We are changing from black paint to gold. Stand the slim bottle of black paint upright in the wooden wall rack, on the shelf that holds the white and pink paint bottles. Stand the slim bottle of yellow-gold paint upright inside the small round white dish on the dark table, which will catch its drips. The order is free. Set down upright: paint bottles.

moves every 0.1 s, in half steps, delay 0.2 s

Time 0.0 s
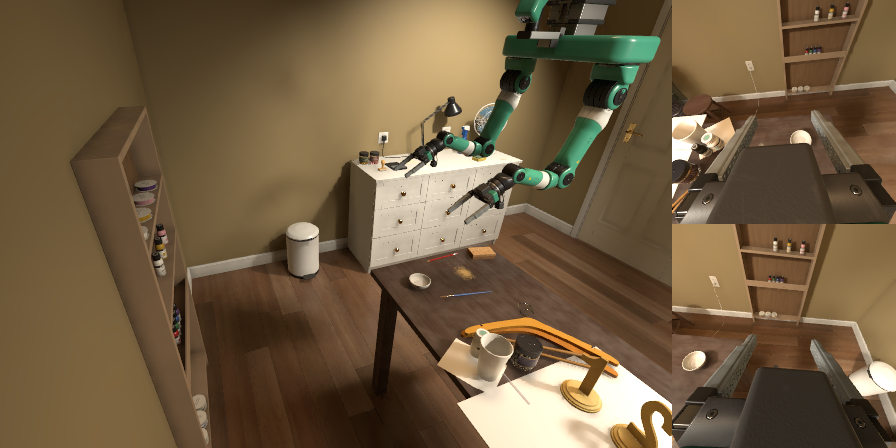C529 R572635612422554469464500593080e676615652 L609641519422554469464500593080e714615559

hold
R495486497498500504500
R486462494495500512500
R475428490492500521500
R468400488487500530500
R467378487487500536500
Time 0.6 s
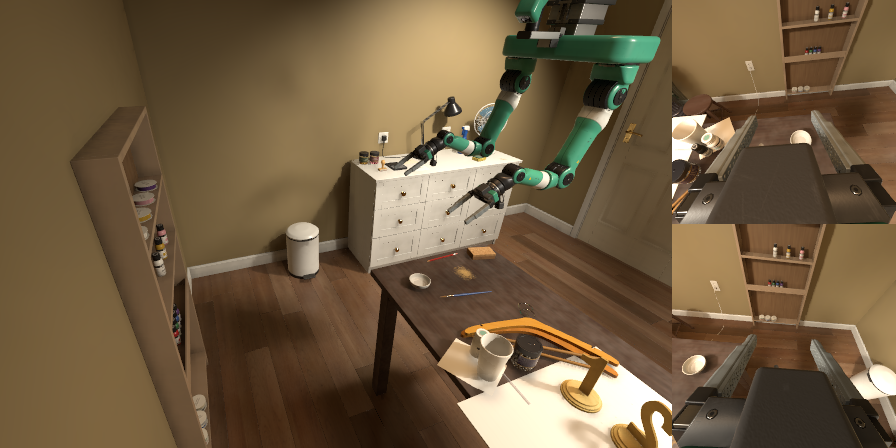C529 R571631611419550469464500593080e676615652 L609641519422554469464500593080e714615559

R470370487485500540500
R475364490485500540500
R482364492485500540500
R489362497485500540500
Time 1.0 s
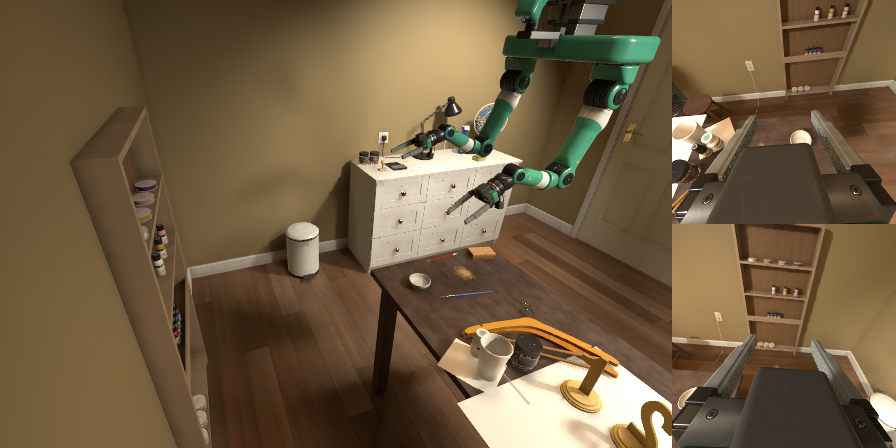C529 R565610609411529465464500593080e674614651 L609641519422554469464500593080e714615559

R496364498485500540500
R504362502484500542500
R510362505484500542500
R517364507484500542500
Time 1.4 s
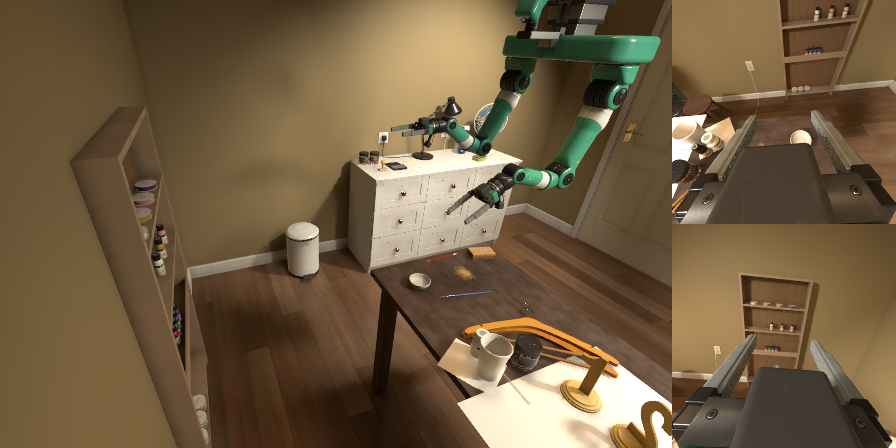C529 R563586608407504464464500593080e671613650 L609641519422554469464500593080e714615559

R524366508485500540500
R532366512485500540500
R539368513485500540500
R544372517484500542500
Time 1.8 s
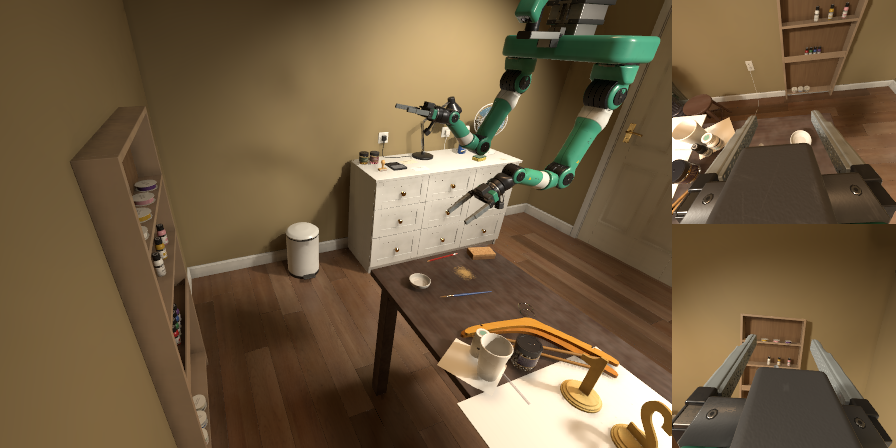C529 R566564609409480464464500593080e669612649 L609641519422554469464500593080e714615559

R551374518484500542500
R558378523484500542500
R565382525484500542500
R571386528484500542500
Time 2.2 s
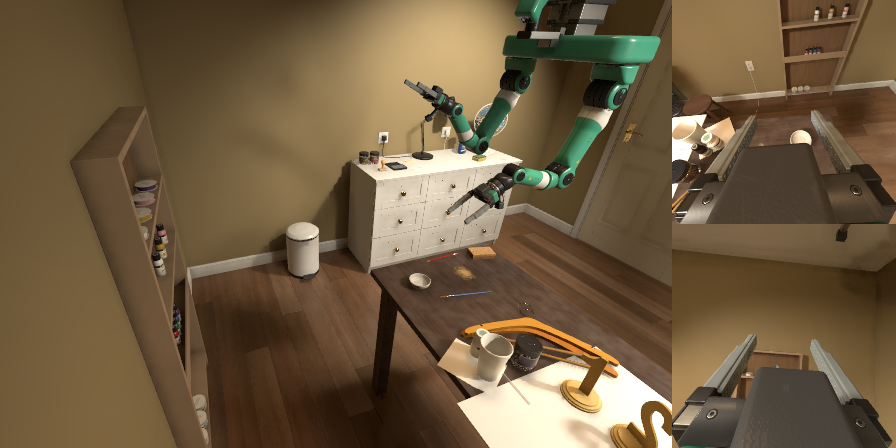C529 R575538612418452468464500593080e667611648 L609641519422554469464500593080e714615559

R576390528485500543500
R581396530485500543500
R583404533485500540500
R578420530487500536500
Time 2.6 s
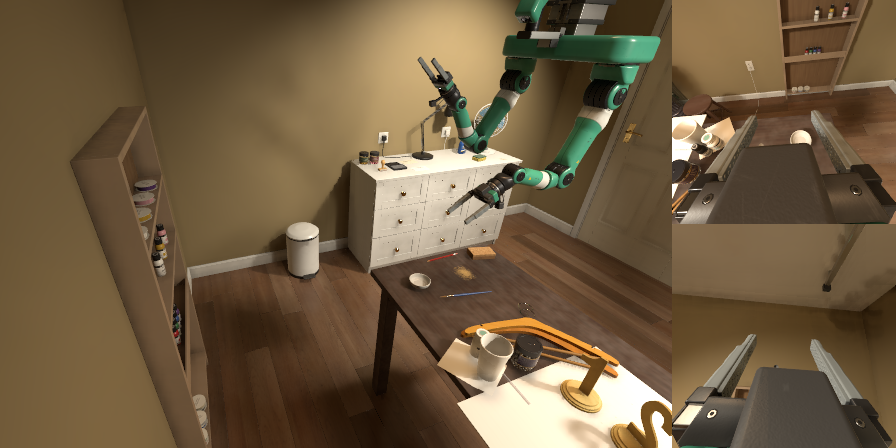C529 R587518617433430474464500593080e664609647 L609641519422554469464500593080e714615559

R562438525490500528500
R539464513492500518500
R519482507
hold
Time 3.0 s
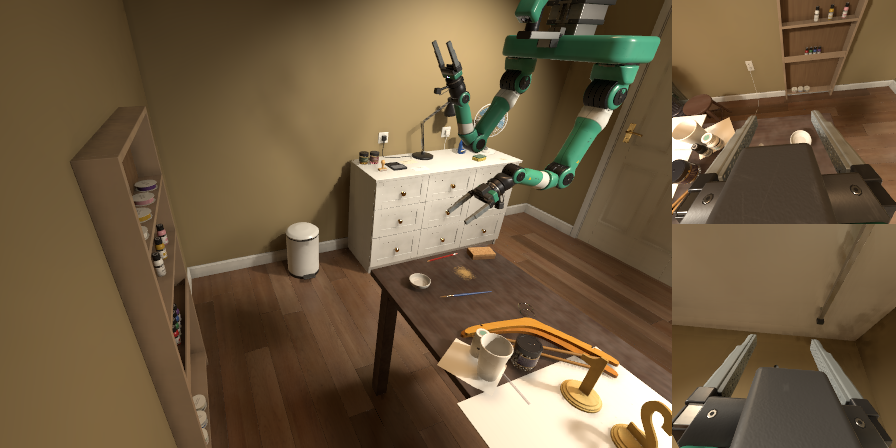C529 R600504622449416480464500593080e662608647 L609641519422554469464500593080e714615559

hold
hold
B501499500
B506496502
B514489505
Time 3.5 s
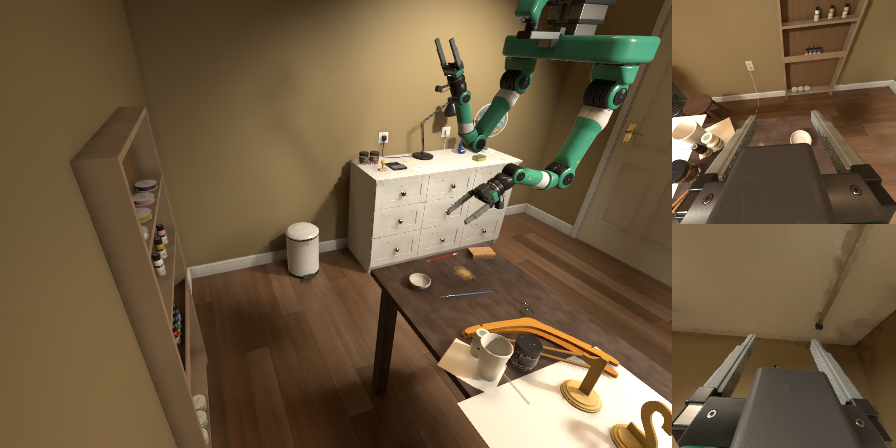C529 R602503623451415481464500593080e662608646 L609641519422554469464500593080e714615559

R497500500 B525481508
B535474511
B543469513
B548464515
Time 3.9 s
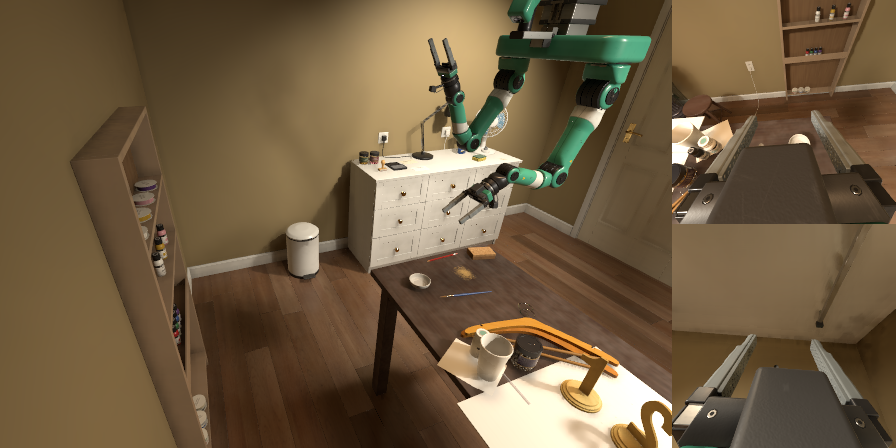C529 R593503623451415480462501593080e655608647 L602641519422554468462500593080e708615561

B552461517
B555459518
B555460518
B553461517
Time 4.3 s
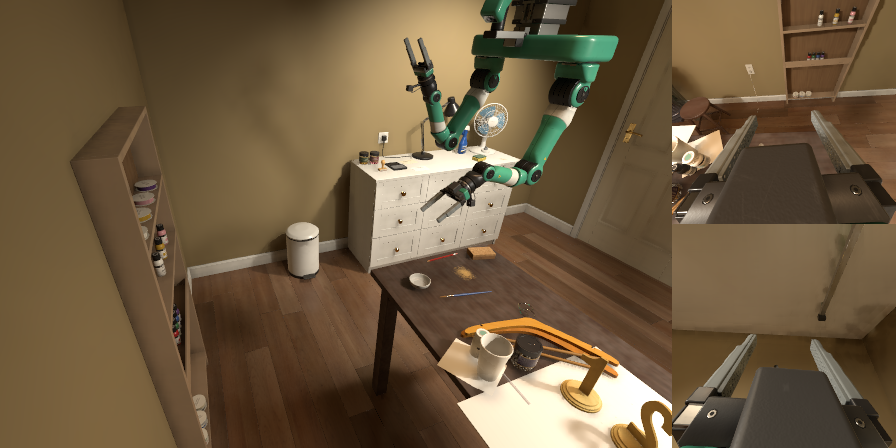C529 R572503624452415479459501591080e631608651 L585641521423554465459500591080e687615567

B549464515
B543468513
B535474511
B526480509
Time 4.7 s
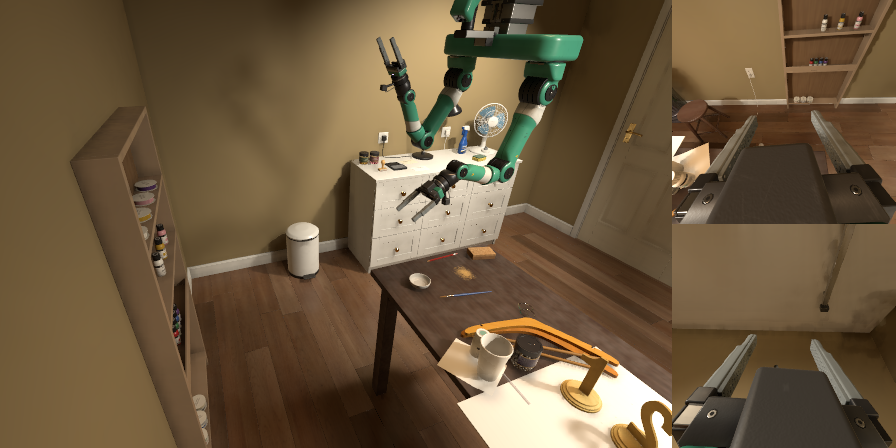C529 R542503624453415476454500589080e603608653 L561641521425554461454500589080e663615572

B516488506
B507495503
B505502503
B511506506
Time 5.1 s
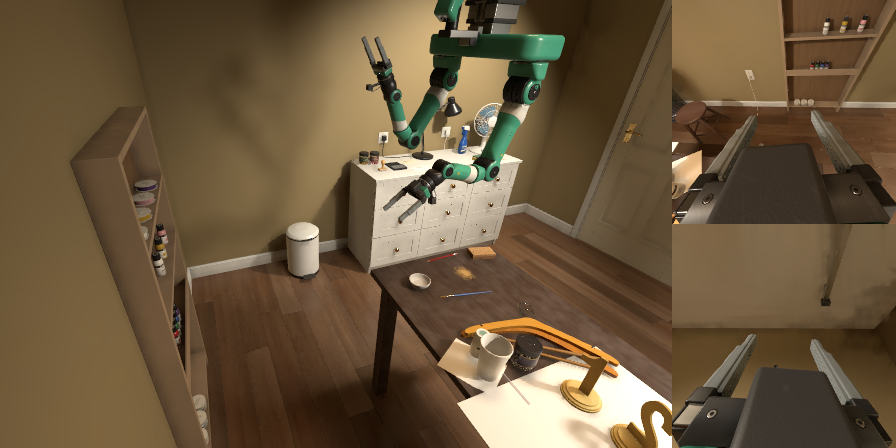C529 R531503623454415475452500588080e588608654 L551641521426554459452500588080e650615575

B521510511
B530514516
B538518521
B545521525
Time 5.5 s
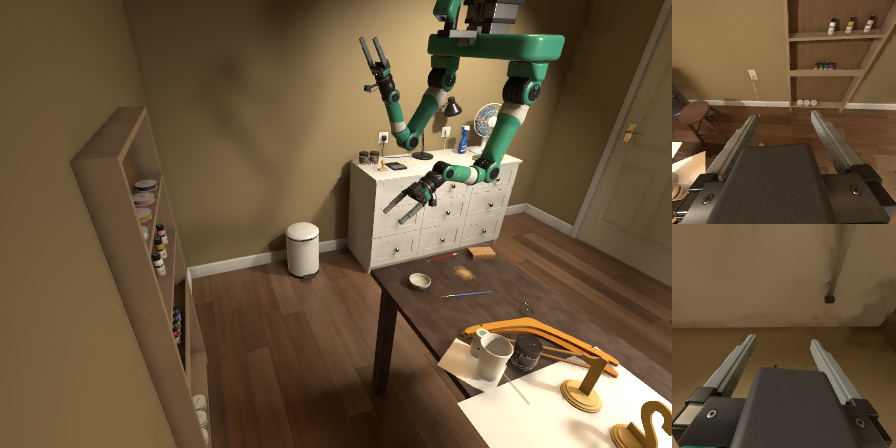C529 R527503615454415474450500587080e585608649 L551641514427554458450500587080e648615571

B551524528
B555527531
B559530534
B563532535
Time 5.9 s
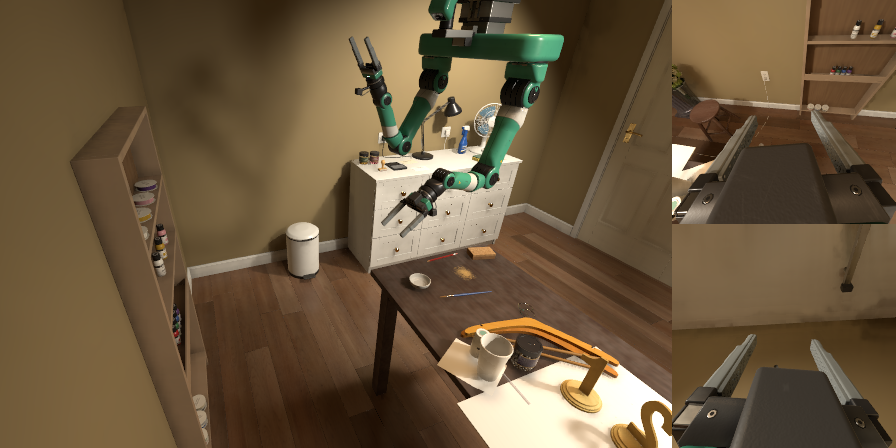C529 R517503590456415471444500583080e572608629 L547641490430554453444500583080e641615555

B565533536
B566533537
B566533538
B565532537
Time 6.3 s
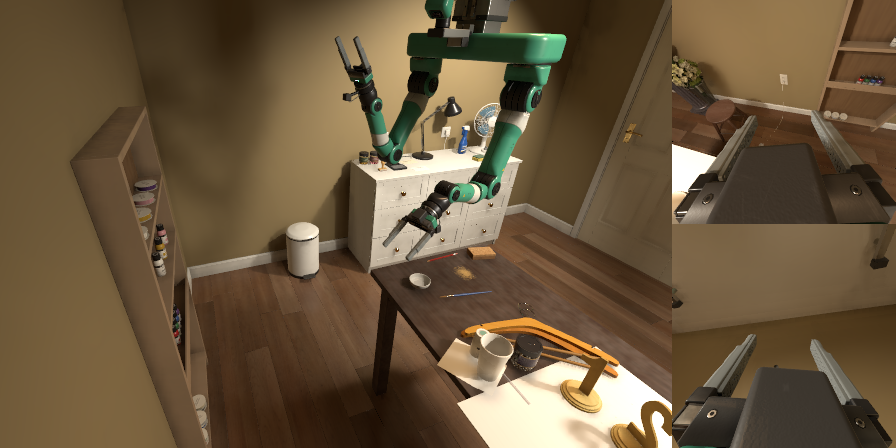C529 R506503552460415467436501577080e557608598 L546641456436554446436500577080e633615531

B562531535
B558529533
B554527530
B549524527
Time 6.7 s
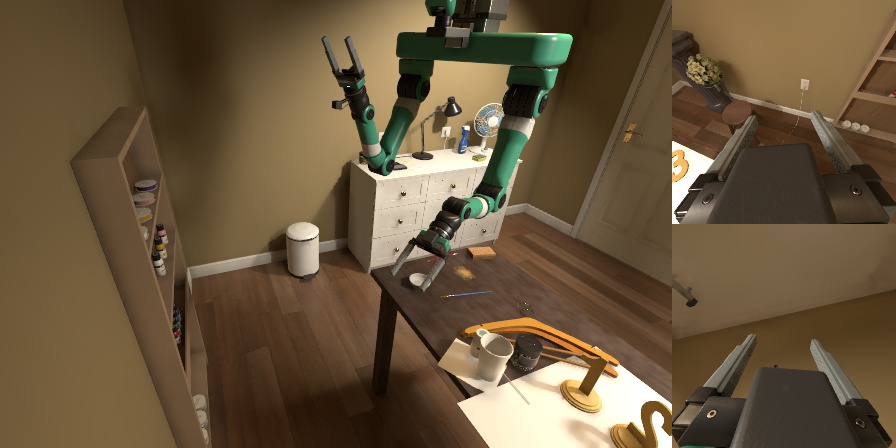C529 R499503518463415463429501570080e544608564 L548641426441554440429500570080e627615506

B543521524
B536517520
B528513516
B519509511
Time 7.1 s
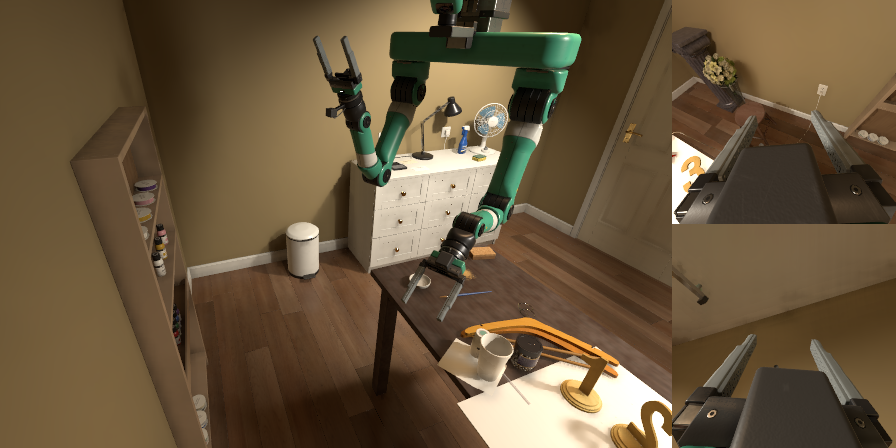C529 R495503484466415460423501564080e537608537 L552641397446554435423500564080e624615485

B511505506
B504504503
B501511503
B500523506
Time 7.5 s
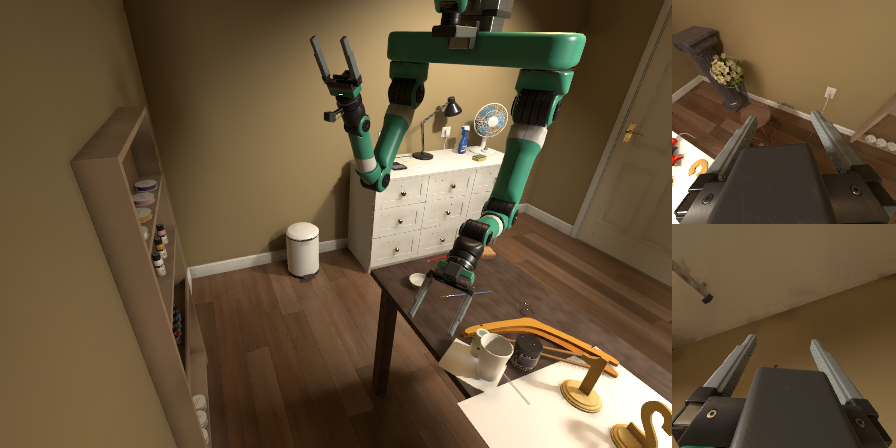C529 R495503474467415459421501562080e535608525 L554641388448554434421500562080e623615477

B501536509
B502548512
B502557515
B502564517
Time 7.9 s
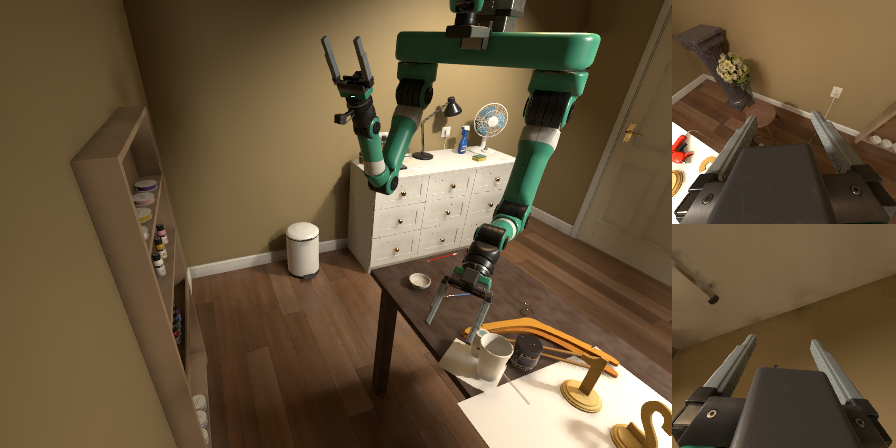C529 R504503465468415458420500560080e541608519 L565641381450554433420500560080e630615472

B502567518
B502568518
B501565517
B501561516
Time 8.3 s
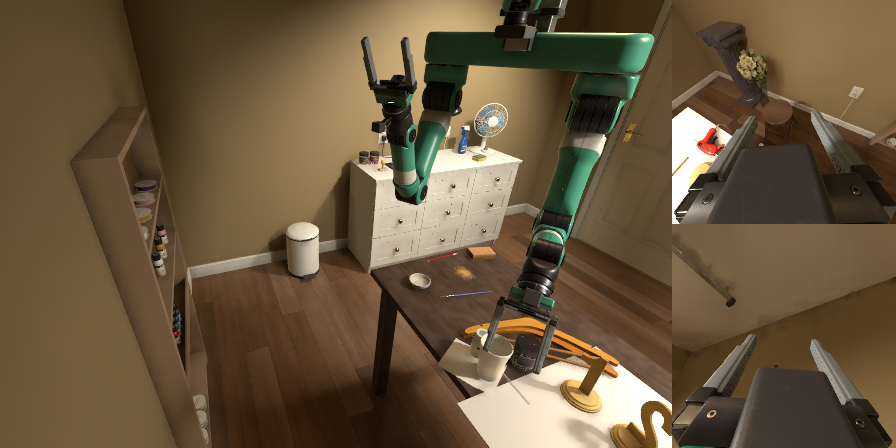C529 R524503447470415457418500557080e561608500 L589641365452554431418500557080e652615457

B501553514
B502543512
B501531508
B501519505
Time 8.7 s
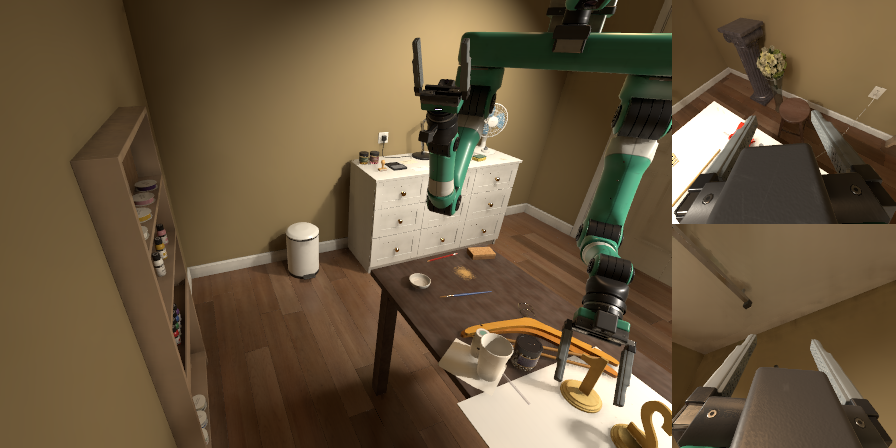C529 R550503426472415456415501552080e582608483 L619641347456554428415500552080e675615444

hold
hold
hold
hold
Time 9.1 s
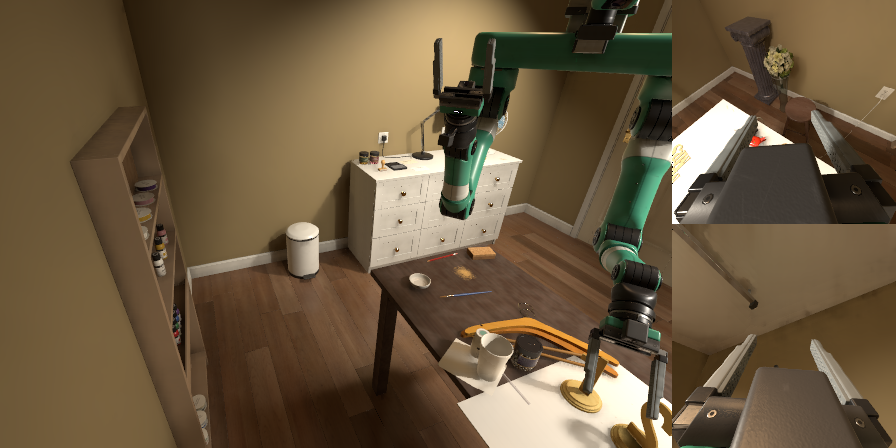C529 R556503421473415455414501551080e590608476 L626641343457554428414500551080e684615439

hold
R492522491507500496500 L498516518503506497460
R481548479515502492500 L494534538503512495460
R469582469525502486500 L492558566505522490460
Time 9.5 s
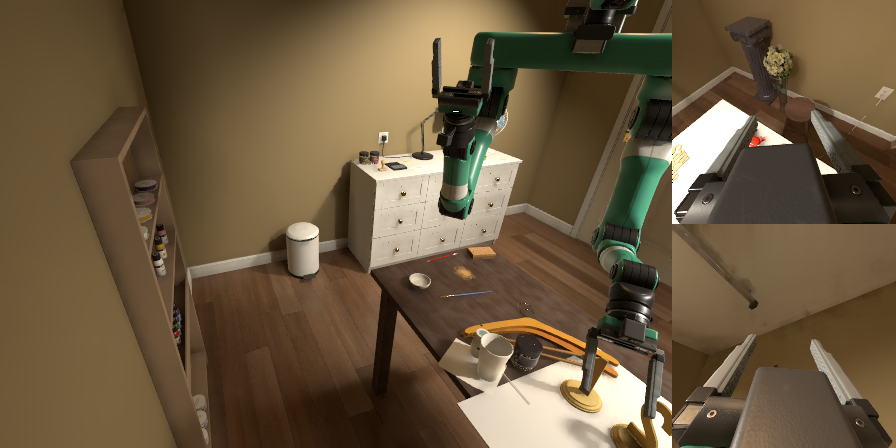C529 R556503421473415455414500551080e589608477 L626641343457554428414500551080e683615440

R464604463531504480500 L491574586506528489500
R462622461535504479500 L493580600508532488500
R465630464537504478500 L494580607509532489500
R468632470537502478500 L497574610509532489466
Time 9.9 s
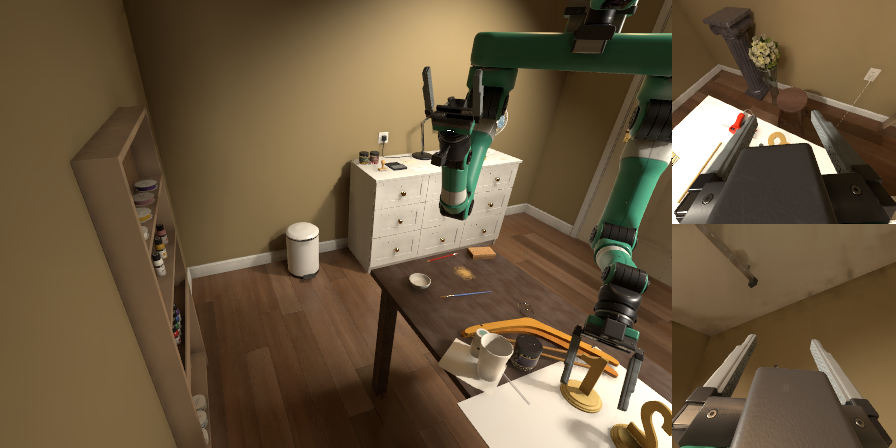C529 R551518415465425443415500553080e592611482 L624651355451559436422503562074e686617445

R473632479537502478500 L501572612508534491500
R477636483537502478500 L505566614508534491500
R482638489537502478500 L509564615507534493500
R486638496535502479500 L513558617507532493500
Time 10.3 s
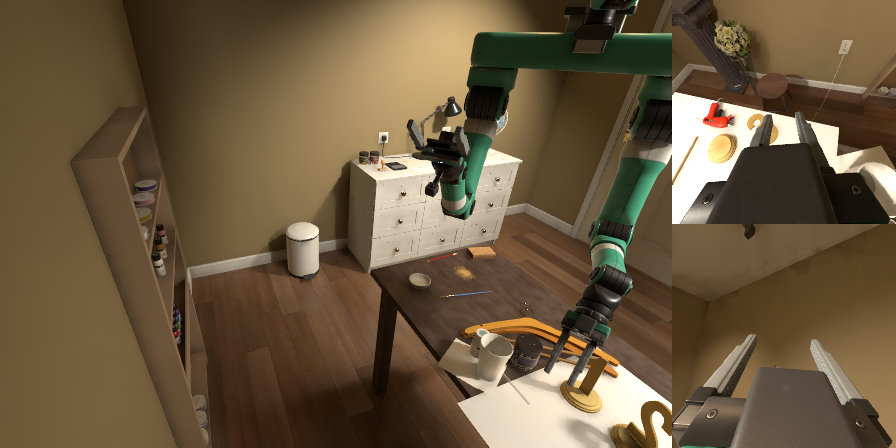C529 R546538411456442431416499554080e597615491 L624663372444565448434504575033e692619455

R490638501535502479500 L516556620506532495500
R494638508535502479500 L520550622504532496500
R499638511535502479500 L523546622506532497500
R505636520534500478500 L529540622504530499500
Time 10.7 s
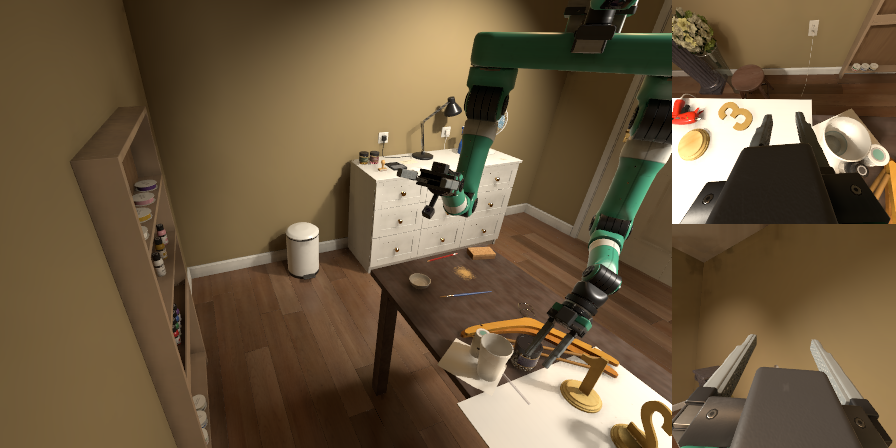C529 R543566410449468420416498555080e603618501 L626675396438569464453504588033e699619465

R509636525534500478500 L532534622504530499500
R514634531534500478500 L536530621504530499500
R519632534532500479500 L536524615504528502500
R525630540532500479500 L532518595503522500500
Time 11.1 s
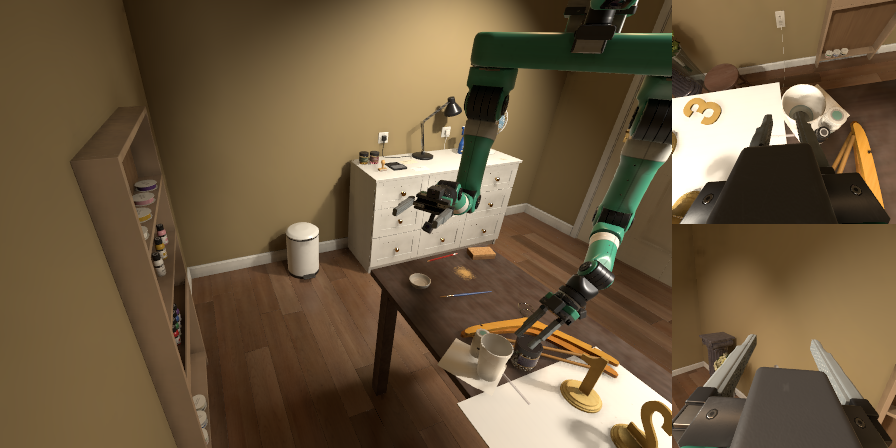C529 R544591413446492416416497554080e609619510 L631682418433571478470502595033e707617475

R527628545532500479500 L525510569501516501500
R531624550534500478500 L513504539
R535622554534498478500
R541618557531498478500
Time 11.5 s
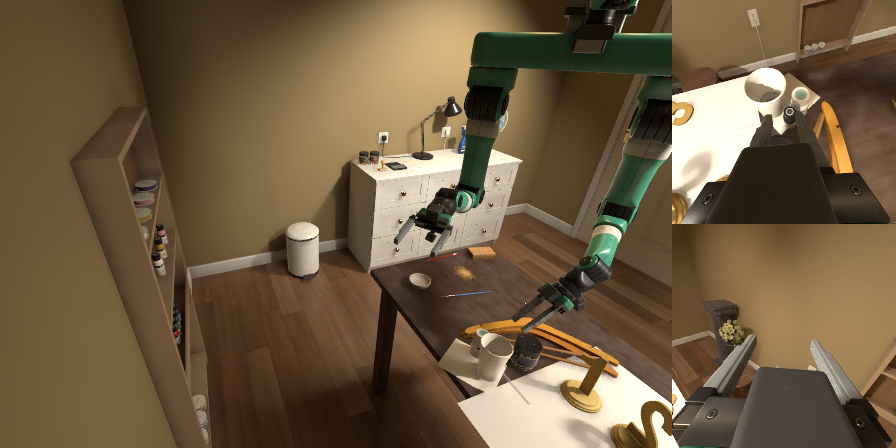C529 R548614421446515417416497554080e616619519 L636685434431571487483501599033e714614482

R546614561531498478500
R550608565529498479500
R550600565529498479500
R544582558524498481500
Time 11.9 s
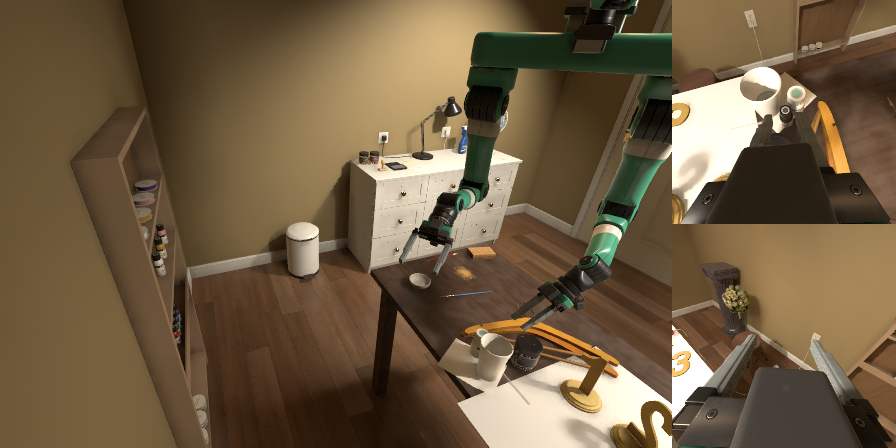C529 R556635431451538422415498553080e622617527 L637685435430571488484500599033e715613483

R535558542518498487500
R519532524509500492500
R508514509504500496500
hold
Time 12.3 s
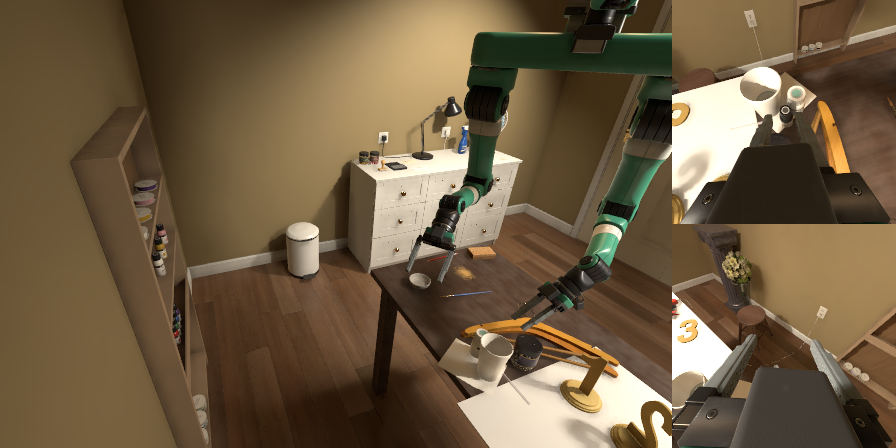C529 R563649441456553427414500551080e627614534 L637685435430571488484500599033e715613483

hold
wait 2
L492522500500502500500
L483544499500504500500
L472568496500506500500
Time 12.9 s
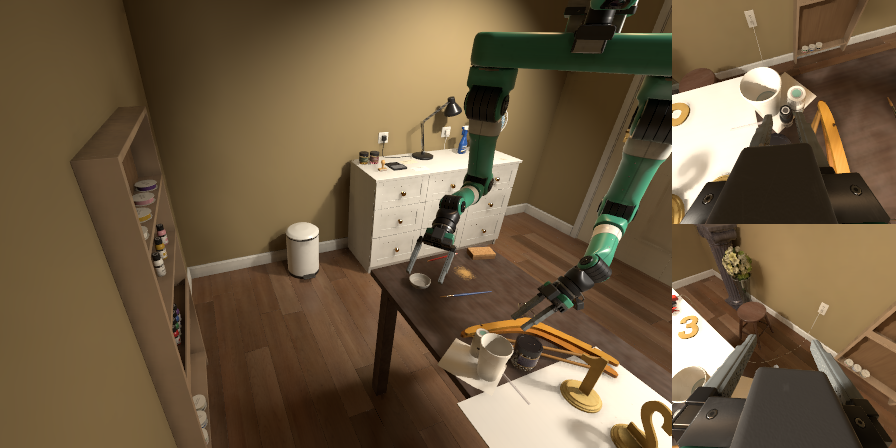C529 R564650441457554428414500551080e628614534 L637685435430571488484500599033e715613483

L465576494501506499500
L459572494
L456560493
L462544496
